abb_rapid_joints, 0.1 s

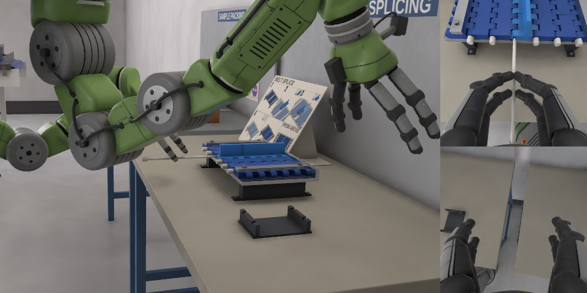R joints 91 30 76 32 134 165 153, 186 -731 300, 43 -25 -87, -50 -86 0, 126, tips 18 -74 147, 18 74 147, -18 74 147, -18 -74 147. L joints -25 0 48 81 153 113 -139, 564 -76 85, 45 -39 -80, -65 -76 0, 0, tips 19 6 146, 18 -7 146, -18 -9 146, -18 10 146. Torso joints 677. Base. Camera -545 -909 427, 83 52 -22, 54 -84 4
T_ROB_R: MoveAbsJ [90.5,30.0,75.9,31.9,134.2,165.1,153.2], vmax, fine, tool0;
T_ROB_R: g_MoveTo 126.1;
T_ROB_R: Set_thumb [18.5,-73.9,146.7];
T_ROB_R: Set_index [18.4,73.7,146.7];
T_ROB_R: Set_middle [-18.4,73.7,146.7];
T_ROB_R: Set_ring [-18.4,-73.7,146.7];
T_ROB_L: MoveAbsJ [-25.0,-0.5,47.5,81.3,152.7,112.9,-139.3], vmax, fine, tool0;
T_ROB_L: g_MoveTo 0.0;
T_ROB_L: Set_thumb [18.5,6.2,146.0];
T_ROB_L: Set_index [18.4,-6.9,145.9];
T_ROB_L: Set_middle [-18.4,-9.4,146.4];
T_ROB_L: Set_ring [-18.4,10.0,146.4];
Set_torso [676.5];
Set_base [0.0,0.0,0.0];

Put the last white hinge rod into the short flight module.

T_ROB_R: Set_index [18.4,73.6,146.7];
T_ROB_R: Set_middle [-18.4,73.6,146.7];
T_ROB_R: Set_ring [-18.4,-73.6,146.7];
T_ROB_L: MoveAbsJ [-25.3,0.5,46.8,80.4,153.0,112.0,-138.7], vmax, fine, tool0;
T_ROB_L: Set_thumb [18.5,4.0,145.0];
T_ROB_L: Set_index [18.4,-3.3,144.1];
T_ROB_L: Set_middle [-18.4,-4.8,144.9];
T_ROB_L: Set_ring [-18.4,5.4,144.8];
